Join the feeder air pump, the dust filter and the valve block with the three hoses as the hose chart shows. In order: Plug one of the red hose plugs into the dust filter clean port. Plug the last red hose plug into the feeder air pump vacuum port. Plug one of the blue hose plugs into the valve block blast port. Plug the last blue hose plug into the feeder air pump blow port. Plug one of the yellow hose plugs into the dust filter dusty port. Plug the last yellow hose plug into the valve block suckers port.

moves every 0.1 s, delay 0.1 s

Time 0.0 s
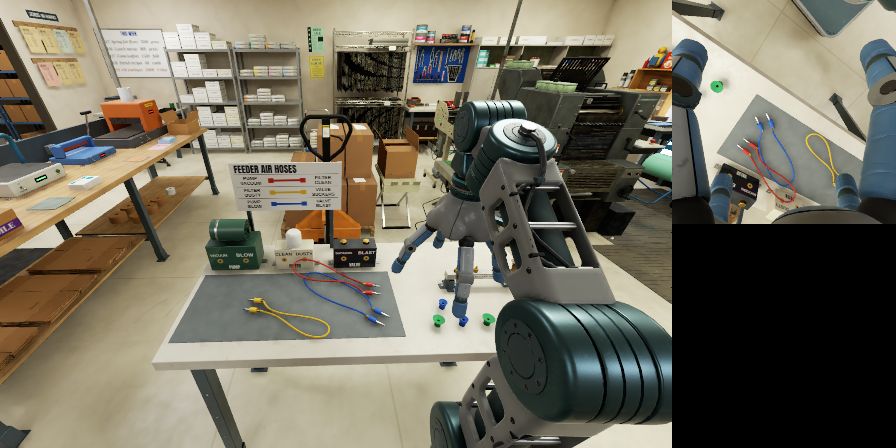C531 R552585349500600500401500513160t500407658i593500658m500593658r407500658e552554286 E508531

hold
B502500503
B506500511
B512500523
B518501535
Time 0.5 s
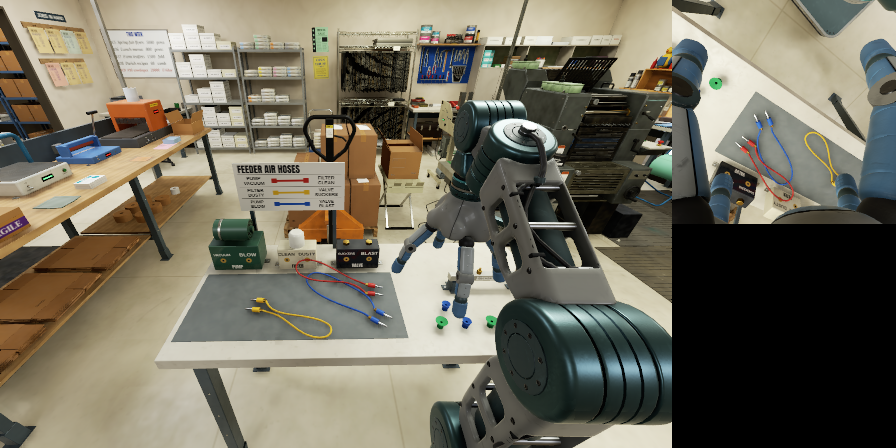C531 R552585349500600500401500513160t500407658i593500658m500593658r407500658e552554285 E508531

R499500501 B523501545
B527501552
B532502560
B535502567
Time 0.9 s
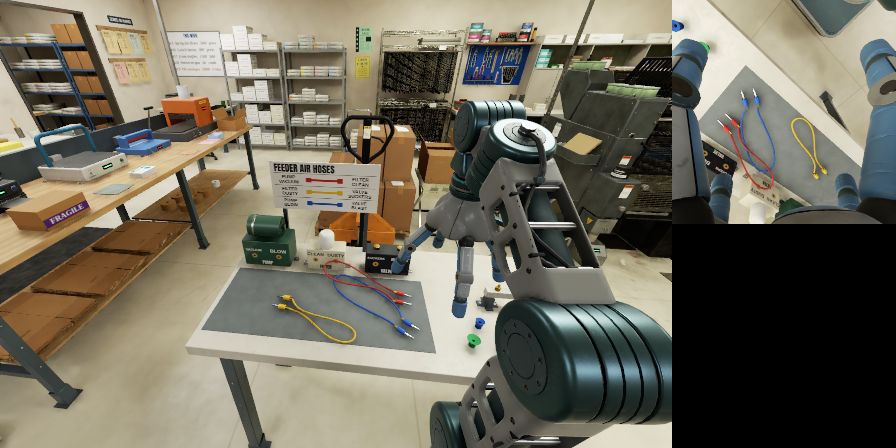C531 R552585349500600500401500513160t500407658i593500658m500593658r407500658e552554284 E508531

R498501501 B538503570
R499500500 B539503573
B540503574
B540503573
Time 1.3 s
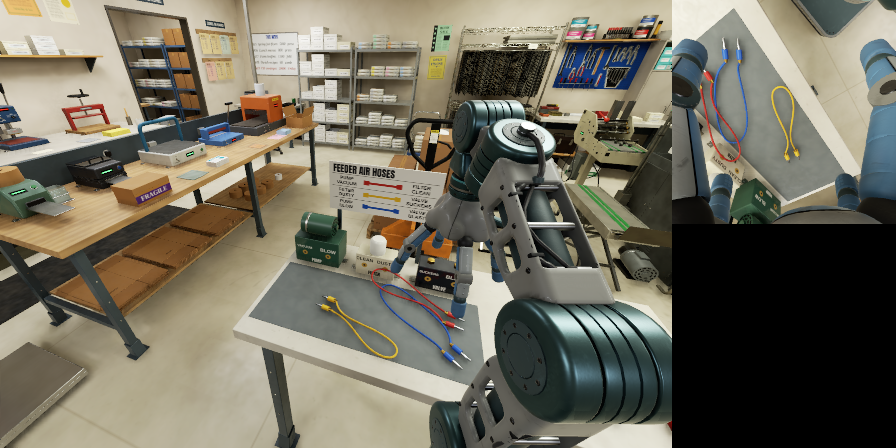C531 R552585349500600500401500513160t500407658i593500658m500593658r407500658e553554283 E508531

B539503572
B537503569
B534502563
B530502555
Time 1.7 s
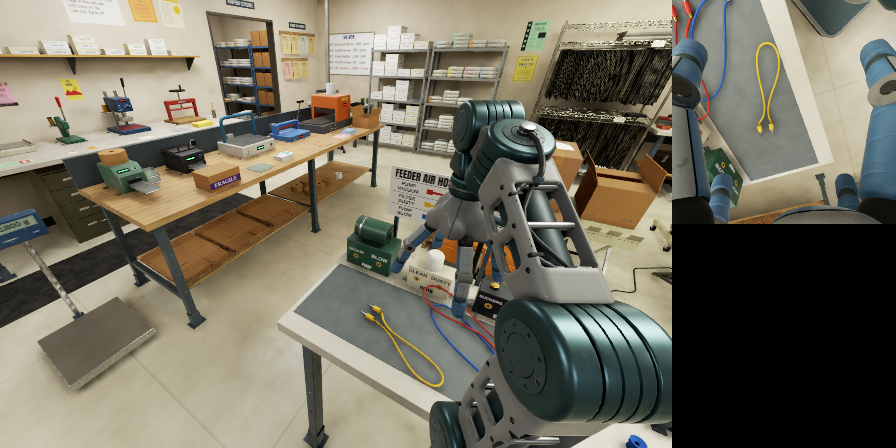C531 R552585349500600500401500513160t500407658i593500658m500593658r407500658e553554284 E508531

B526502548
B521501539
B516501528
R501500499 B510501518
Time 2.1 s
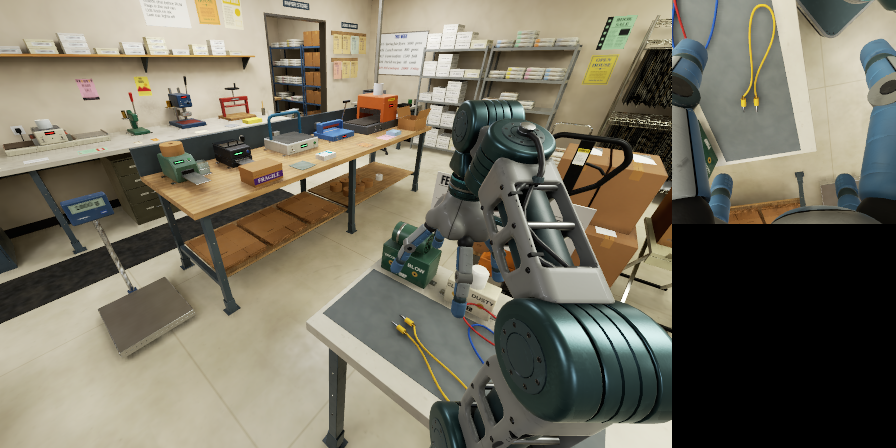C531 R552585349500600500401500513160t500407658i593500658m500593658r407500658e552554285 E508531

R501500499 B504501509
hold
R501499499
hold
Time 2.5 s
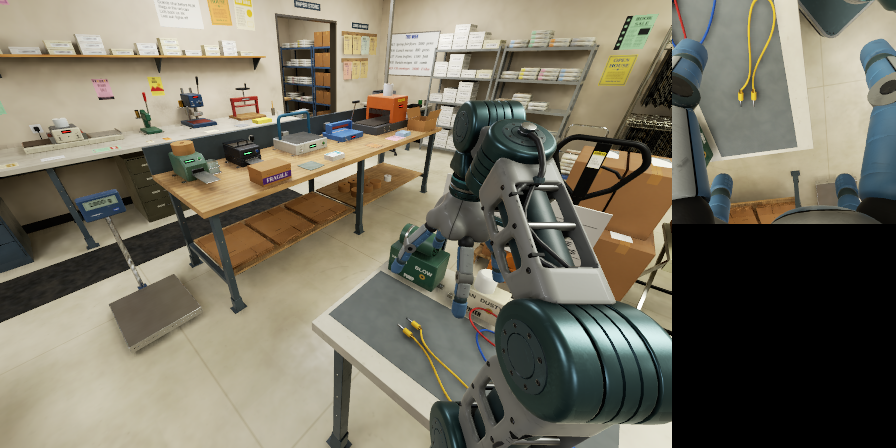C531 R552585349500600500401500513160t500407658i593500658m500593658r407500658e552554286 E508531

hold
hold
B500500500 E499501
E484507
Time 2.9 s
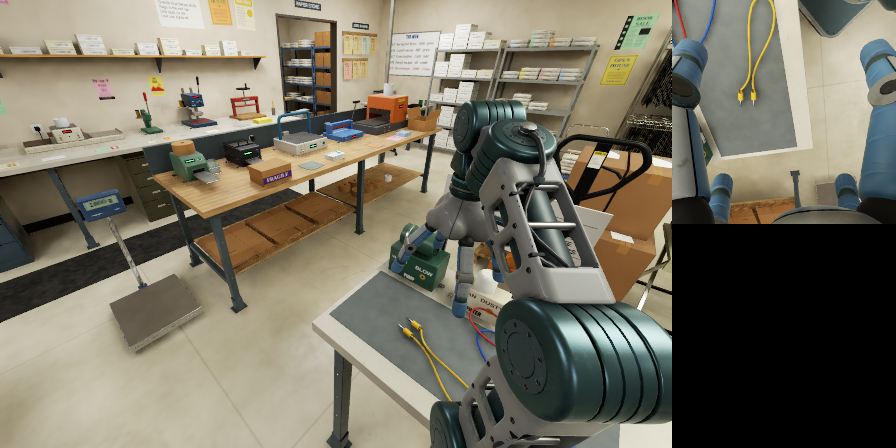C531 R552585349500600500401500513160t500407658i593500658m500593658r407500658e552554286 E508531

E455519
E422533
E400543
E395546
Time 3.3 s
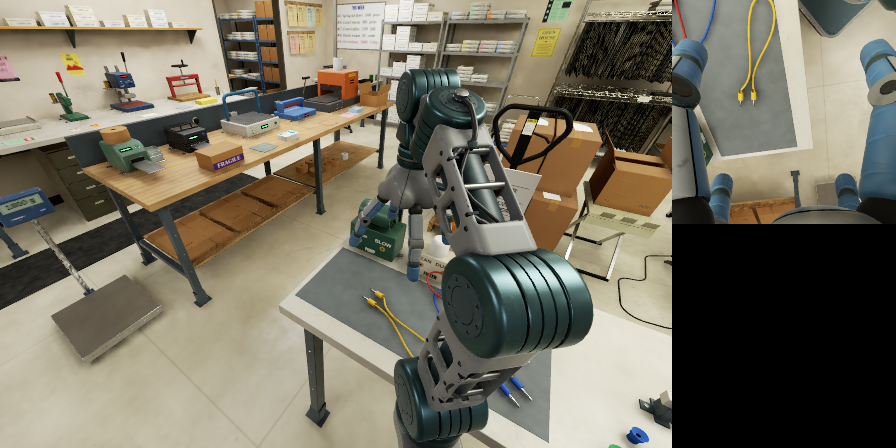C536 R524583359500600500400500491160t500407658i593500658m500593658r407500658e538552297 E495537

E411539
E442525
hold
hold
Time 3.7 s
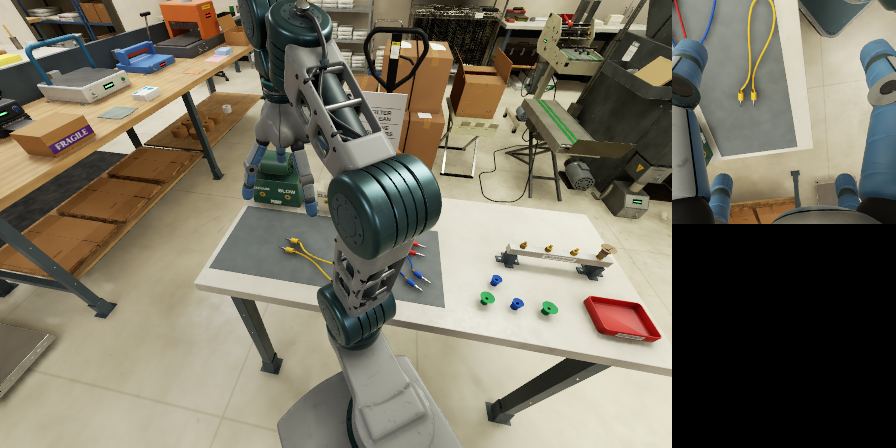C545 R477579360500600500410500456160t500407658i593500658m500593658r407500658e511549307 E474546

hold
hold
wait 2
R504505502500505500500t500504500i496500500m500496500r504500500
R510512505500511500500t500512500i488500500m500488500r512500500
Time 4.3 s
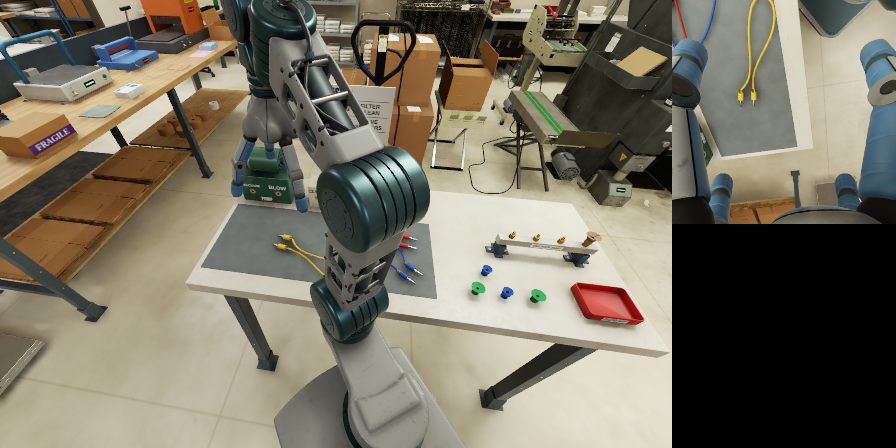C546 R474579360500600500411500454160t500407658i593500658m500593658r407500658e509549308 E473546

R517520509500519500500
R522526511500525500500t500511500i489500500m500489500r511500500
R525529512500528500500t500511499i490500499m500490499r510500499
R525529513500528500500t500511500i489500500m500489500r511500500
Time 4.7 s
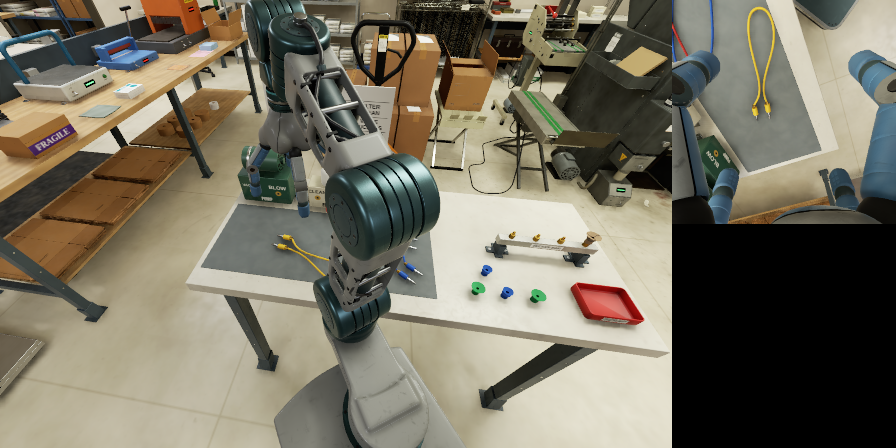C546 R480587364500600500402500479143t500419658i581500658m500581658r419500658e512549305 E473546

R525529513501528500500t500511500i489500500m500489500r511500500
R525529513501528499500t500512500i489500500m500489500r511500500
R525528512500528499500t500512500i489500500m500489500r511500500
R525528512500528500500t500511500i489500500m500489500r511500500
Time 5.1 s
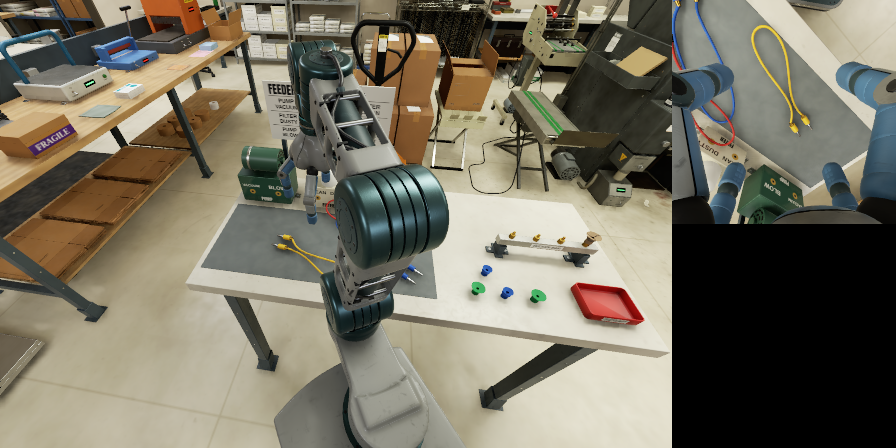C546 R491600369500600500402500522117t500433658i569500658m500569658r431500658e513550302 E473546

R525528513501528500500t500512500i489500500m500489500r511500500
R525529512501528500500t500512500i489500500m500488500r511500500
R525530512500528500500t500512500i488500500m500488500r512500500
R525530513500528500500t500512500i488500500m500488500r512500500
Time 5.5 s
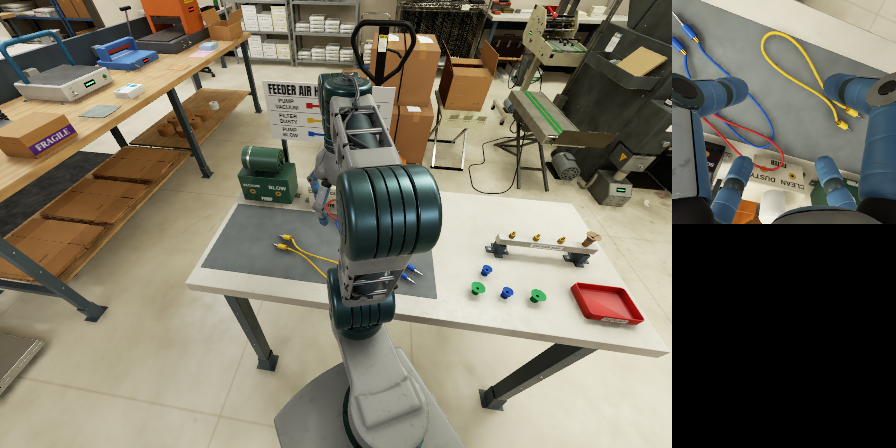C546 R502613375500600500420500560090t500448658i557500658m500556658r443500658e512549303 E473546

R525529513501528499500t500512500i488500500m500488500r512500500
R525529512501529499500t500513500i487500500m500487500r513500500
R525529513501529500500t500512500i487500500m500487500r513500500
R525528513501528500500t500506500i487500500m500487500r513500500
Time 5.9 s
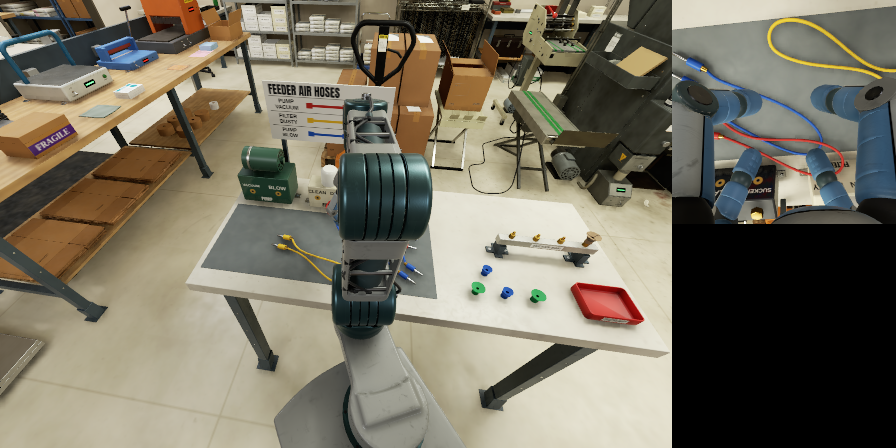C546 R513626380500600500453500588061t500463658i543500658m500543658r457500658e512549309 E473546

R525526513502527498500t500504500i494500500m500494500r506500500
R524522512503528497500i497500499m500497499r503500499
R523518511505528496500t500505499i494500498m500494498r506500498
R523514511506527494500t500501500i497500500m500497500r503500500
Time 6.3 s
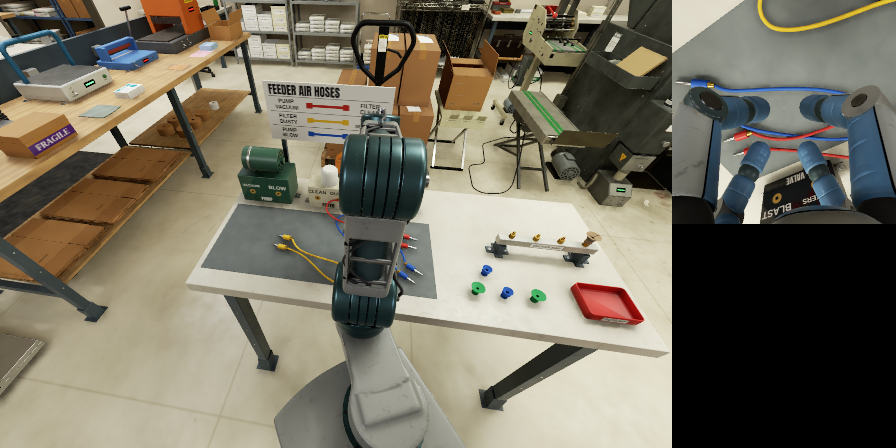C546 R524638386502600501494499600043t500470658i532500658m500532658r468500658e513548318 E473546

R522511511506526492500m500498500
R521510512505526491500
R522510513504527490500t500499500
R522510513503527490500
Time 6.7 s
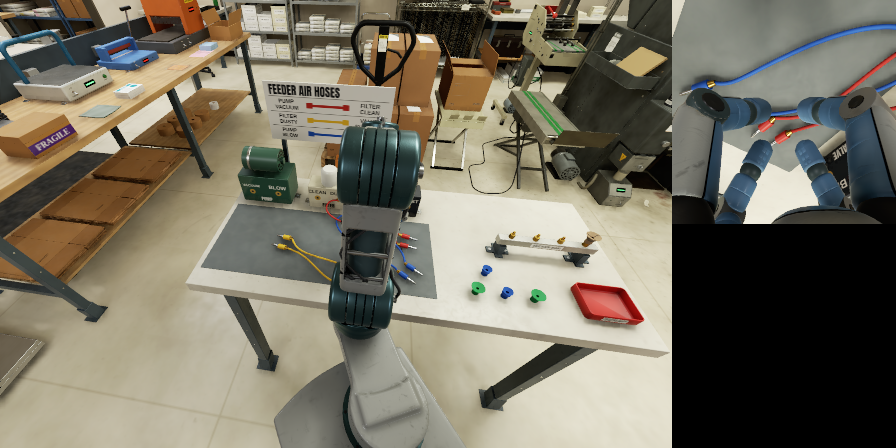C546 R534643391513599506533490594039t500471658i529500658m500529657r471500658e512549323 E473546

R522511513502526490500
R522511513501526490500
R522511513500526489500
R521510513500526489500
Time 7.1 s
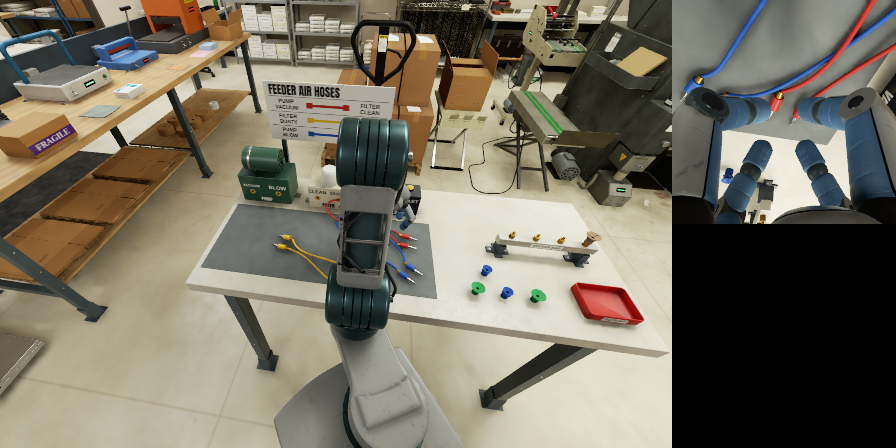C546 R544648396528596500566481573039t500471658i529500658m500529657r471500658e512552336 E473546

R519509512499523491500
R516508511498520493500
R512507509499515494500
R508505506499509496500
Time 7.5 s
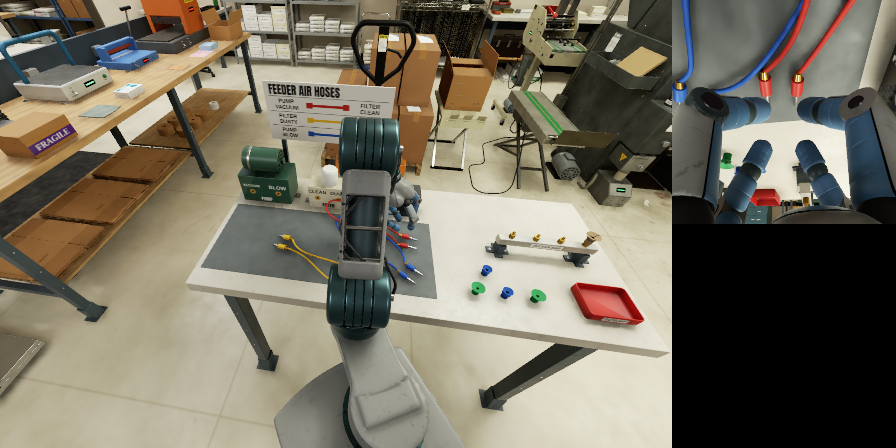C546 R553652401538591486584472546039t500471658i529500658m500529657r471500658e513559352 E473546

R504502502499504498500
R501500500500501499500
hold
hold
